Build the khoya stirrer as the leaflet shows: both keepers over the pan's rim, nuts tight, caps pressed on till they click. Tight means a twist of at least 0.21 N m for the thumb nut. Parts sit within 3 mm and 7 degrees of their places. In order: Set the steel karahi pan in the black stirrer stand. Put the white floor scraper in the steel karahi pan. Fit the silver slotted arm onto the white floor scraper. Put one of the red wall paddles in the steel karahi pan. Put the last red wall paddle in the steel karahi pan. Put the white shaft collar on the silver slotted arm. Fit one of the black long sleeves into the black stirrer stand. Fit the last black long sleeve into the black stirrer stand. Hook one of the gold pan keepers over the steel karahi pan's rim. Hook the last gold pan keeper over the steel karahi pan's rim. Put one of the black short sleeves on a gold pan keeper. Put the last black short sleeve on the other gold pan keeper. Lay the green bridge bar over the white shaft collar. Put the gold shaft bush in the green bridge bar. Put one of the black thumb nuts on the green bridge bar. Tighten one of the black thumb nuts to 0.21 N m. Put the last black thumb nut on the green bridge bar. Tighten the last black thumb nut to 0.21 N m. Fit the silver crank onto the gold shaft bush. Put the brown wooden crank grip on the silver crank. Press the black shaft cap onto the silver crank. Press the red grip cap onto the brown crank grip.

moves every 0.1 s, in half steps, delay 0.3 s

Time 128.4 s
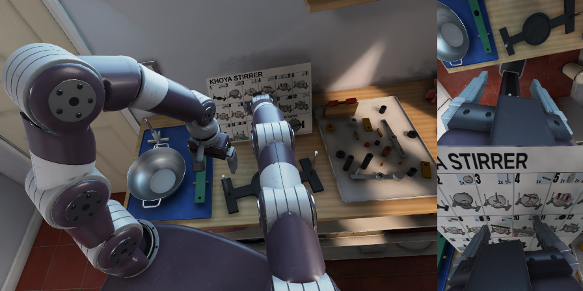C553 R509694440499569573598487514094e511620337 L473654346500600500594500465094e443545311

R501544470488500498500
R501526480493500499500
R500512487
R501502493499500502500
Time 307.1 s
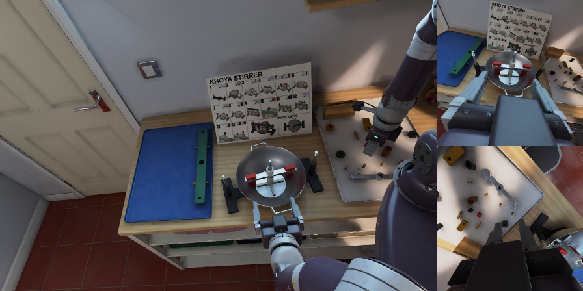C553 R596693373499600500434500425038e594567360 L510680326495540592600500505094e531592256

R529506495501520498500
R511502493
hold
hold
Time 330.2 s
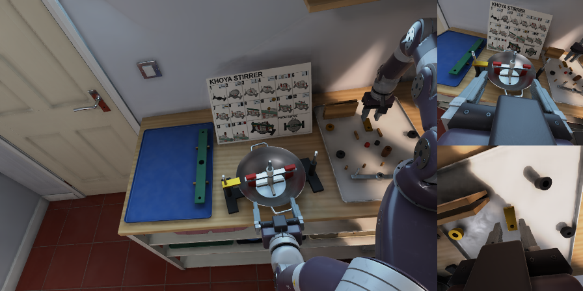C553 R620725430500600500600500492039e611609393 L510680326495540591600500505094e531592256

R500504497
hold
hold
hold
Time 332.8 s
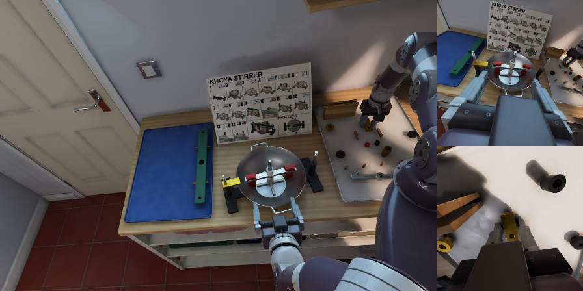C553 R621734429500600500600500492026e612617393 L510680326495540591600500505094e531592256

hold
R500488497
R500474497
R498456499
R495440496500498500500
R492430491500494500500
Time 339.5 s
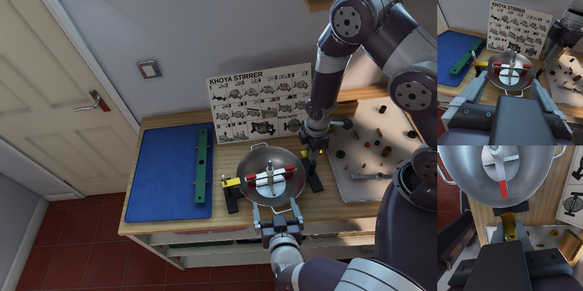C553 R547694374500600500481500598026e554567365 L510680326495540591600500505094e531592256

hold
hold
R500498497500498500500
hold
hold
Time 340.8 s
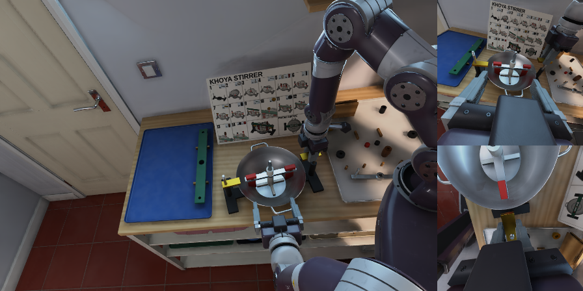C553 R547698374500600500481500598026e553571367 L510680326495540591600500505094e531592256

R501526496
R502524497
R502522497
R502520497
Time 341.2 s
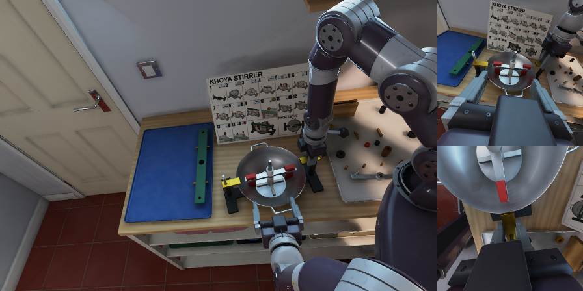C553 R547705374500600500481500598026e550577369 L510680326495540591600500505094e531592256

R502514497
R501508498
hold
hold
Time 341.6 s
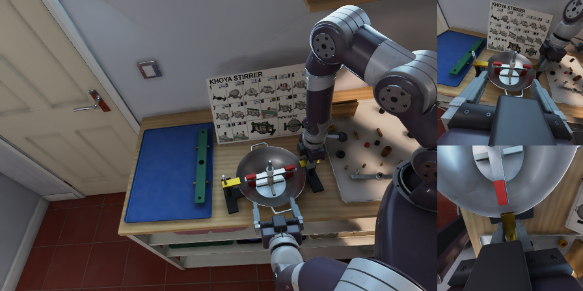C553 R547710374500600500481500598026e549582372 L510680326495540591600500505094e531592256

hold
R501498496500500500514
R501498496500500500513
R501498498
hold
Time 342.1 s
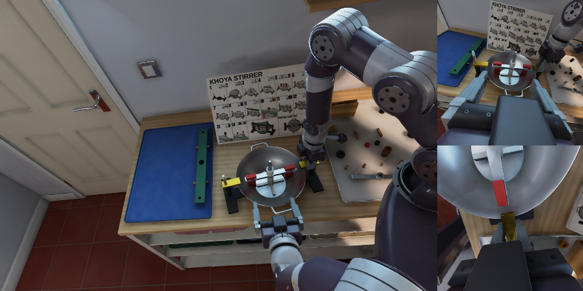C553 R547711374500600500481500598026e548584372 L510680326495540591600500505094e531592256

hold
hold
R502488497
R502476497
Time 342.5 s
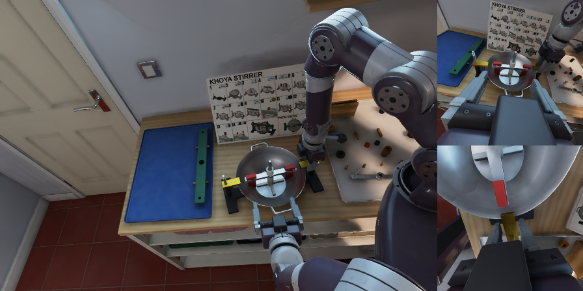C553 R547711374500600500481500598039e548584372 L510680326495540591600500505094e531592256

R502460497
R502446497
R508434496500502500500
R518430497500504500500
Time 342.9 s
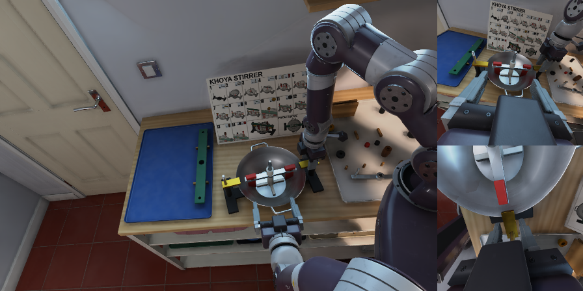C553 R547708374500600500481500598039e549582371 L510680326495540591600500505094e531592256

R534440496500506500500
R551456494500508500500
R569474491498510499500
R582488491498512499500
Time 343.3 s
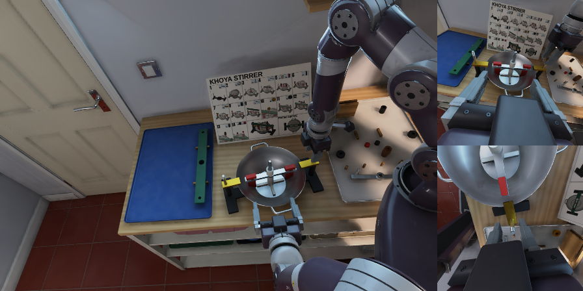C553 R550694374499600501483499598039e554569366 L510680326495540592600500505094e531592256

R586500492500514500500
R587506493500516500500
R586512495500516500500
R586518492500518497500
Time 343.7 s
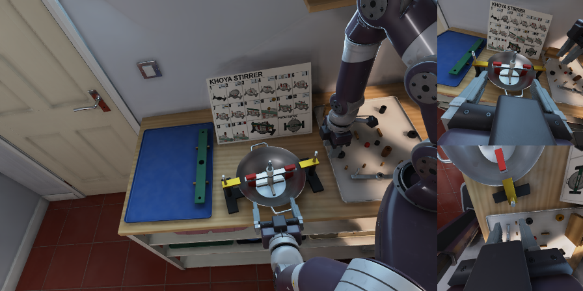C553 R565690373499600500491500600039e566563366 L510680326495540592600500505094e531592256

R586522492500518497500
R583524492501518498500
R583528492501518498500
R583528492500518497500
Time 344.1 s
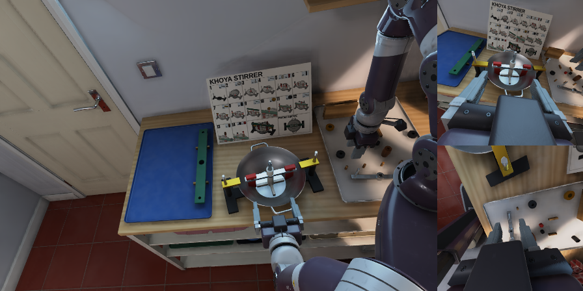C553 R583693372499600500503500600039e581565373 L510680326495540591600500505094e531592256

R583530489500518497500
R581530488501518498500
R580530490501518498500
R582530491500518497500
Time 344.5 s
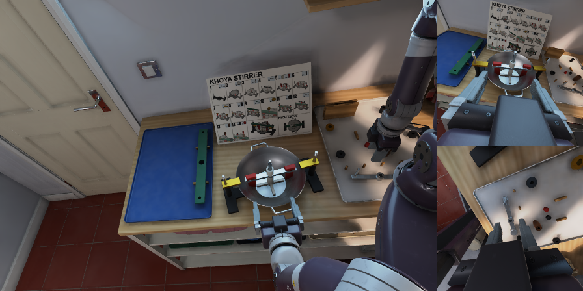C553 R600699371499600500516501599039e600572377 L510680326495540591600500505094e531592256

R582534494500514497500
R578538496501510498500
R576542494501506498500
R571542495
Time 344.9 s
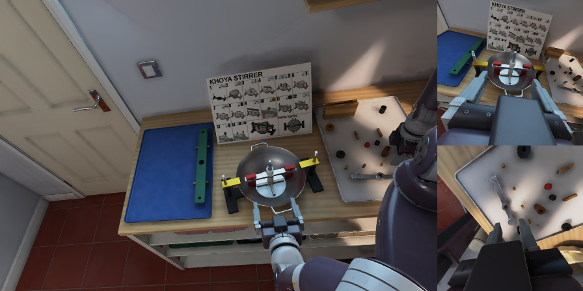C553 R618706369499600500529501596039e619578376 L510680326495540592600500505094e531592256

R559542496500502497500
R544540497
R528534500
R516528500
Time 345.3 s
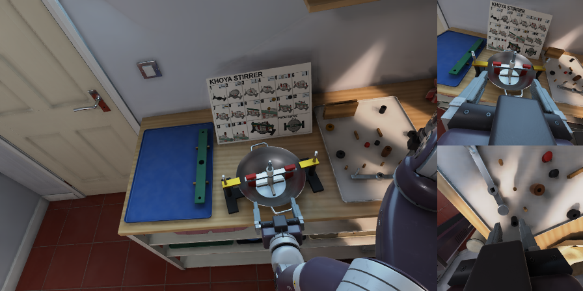C553 R633715368499600500533500595039e635587371 L510680326495540591600500505094e531592256

R506524499
R500520497
R498512499
R498506499
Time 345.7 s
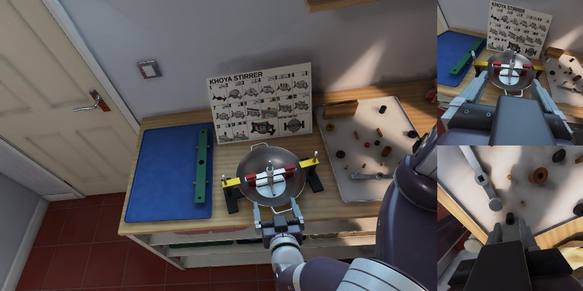C553 R639722368499600500533500594039e641594370 L510680326495540591600500505094e531592256

hold
R500500497
hold
hold
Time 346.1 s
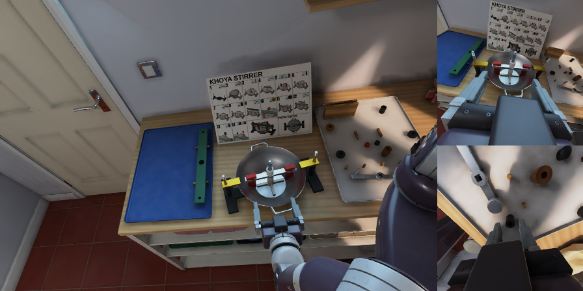C553 R639725368500600500533500594039e641598371 L510680326495540591600500505094e531592256

hold
hold
R497498500
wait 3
R498500499
R497504498
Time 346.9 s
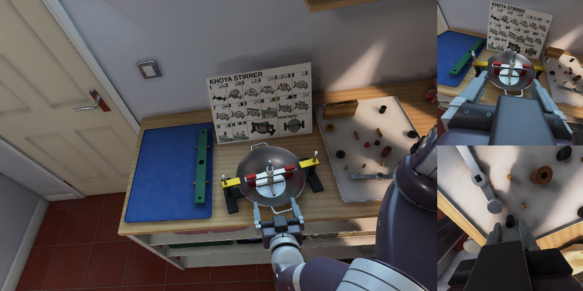C553 R638725368500600500533500594039e641598371 L510680326495540591600500505094e531592256

R497508498
R498512496
R498516496
R498516499
R500516500
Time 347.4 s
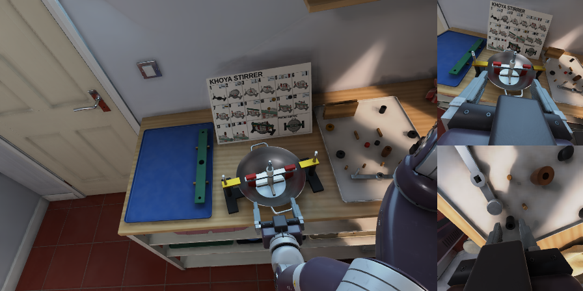C553 R638727368500600500533500594039e641599371 L510680326495540591600500505094e531592256

R500514497
R500510497
R500506500
hold
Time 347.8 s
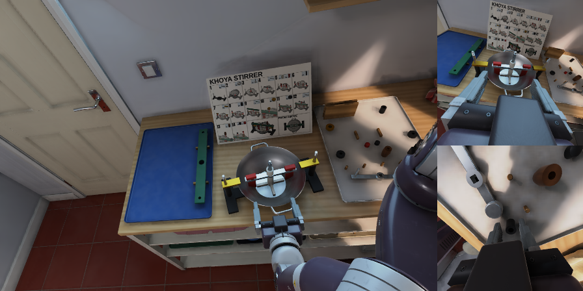C553 R638731368500600500533500594039e642603372 L510680326495540591600500505094e531592256

hold
hold
R498498499500500500462
hold
hold
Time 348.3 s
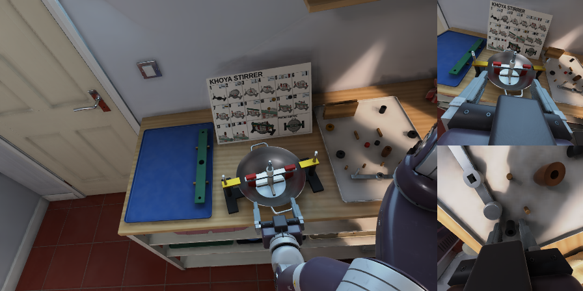C553 R638732368500600500533500594039e642605372 L510680326495540591600500505094e531592256

hold
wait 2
R500488497
R500476497
R498458499
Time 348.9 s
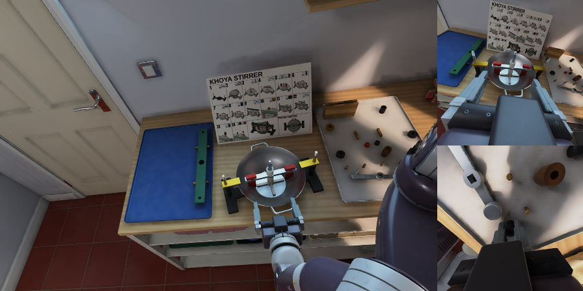C553 R638732368500600500533500594020e642605372 L510680326495540591600500505094e531592256

R496442499
R488430498500498500500
R479426501500496500500
R462432503500492500500
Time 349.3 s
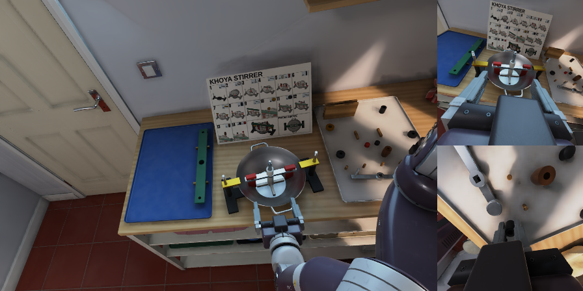C553 R638725368500600500533500594020e641600371 L510680326495540591600500505094e531592256

R446440503499490502500
R432448502499488502500
R422452504499486502500
R418454503502484501500
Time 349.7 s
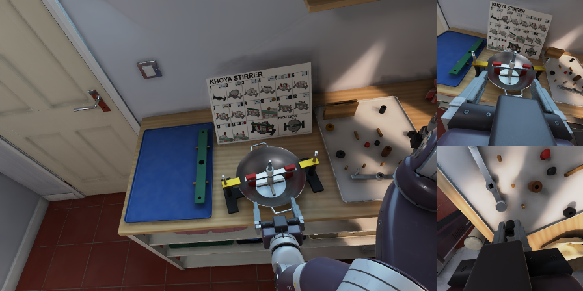C553 R632711369501600500529500596020e635585370 L510680326495540592600500506094e531592256

R418456503500484503500
R417458505500486503500
R415458507500486503500
R417464505500484503500
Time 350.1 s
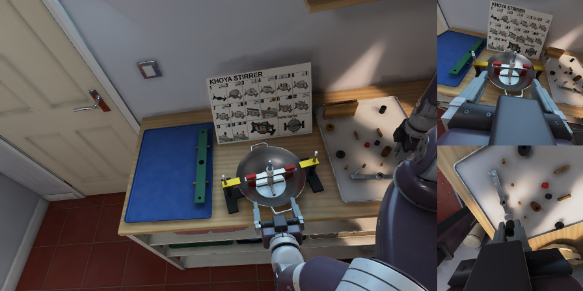C553 R616701370501600500519499598020e619575373 L510680326495540591600500506094e531592256

R417468505499484502500
R415472507499482502500
R413474507500482503500
R412478504500482503500
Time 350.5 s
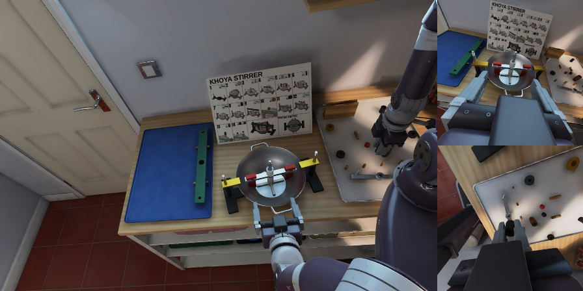C553 R598692371500600500508500600020e601566372 L510680326495540591600500506094e531592256

R414480505502480501500e430486469 Le499500502
R415484504500480500500
R416486502500482500500
R422490502500486500500
